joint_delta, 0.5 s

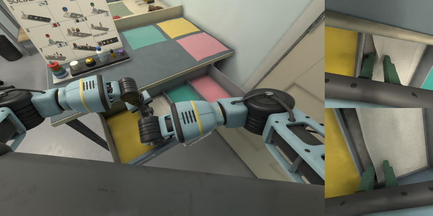R joints 103 3 -106 103 -126 89 -107, 397 34 702, 28 -11 -95, 51 -82 25, 20. L joints 94 36 -87 99 59 -67 101, 531 129 701, 22 -16 -96, 54 -80 26, 20. Torso joints 355. Base. Head 6 57. Camera 201 7 1242, 54 5 -84, 10 -100 0

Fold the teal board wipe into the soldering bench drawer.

R515495516515519520507500 L512515511527513479504500 E501499
